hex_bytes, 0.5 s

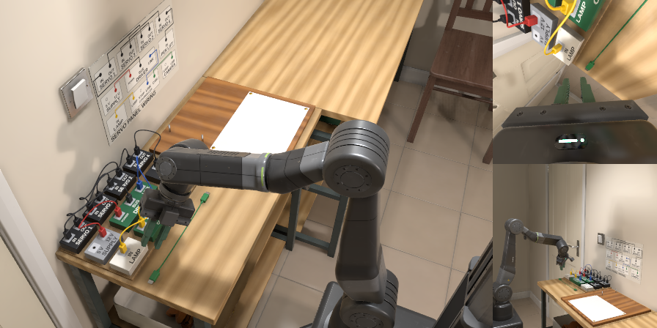R -208 935 646, -41 83 -37, 87 48 11, 21. Base. Camera 1045, 0 72 69, 100 -1 0

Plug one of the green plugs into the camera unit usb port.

81D88E8717B85D1BC4CF6800800800
